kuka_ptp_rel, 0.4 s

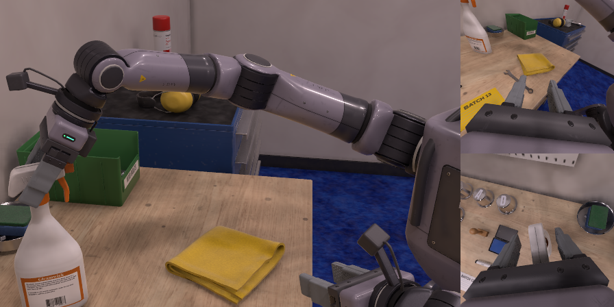R joints 117 44 -106 50 -90 72 23, 651 -472 239, 55 -16 -82, -30 -95 -1, 70. L joints 79 22 -77 102 -67 38 -34, 378 -121 160, -14 -92 -37, -99 15 -1, 45. Torso joints 355. Camera 828 255 629, -54 -72 -44, -80 60 1

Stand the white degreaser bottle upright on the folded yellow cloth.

R: PTP_REL {A1 -0.08, A2 -0.06, A3 -0.01, A4 -0.11, A5 0.01, A6 -0.05, A7 -0.04}
R: GRIP(30.2)
L: PTP_REL {A1 -0.01, A2 -0.03, A3 0.01, A4 -0.06, A5 0.02, A6 0.03, A7 -0.03}
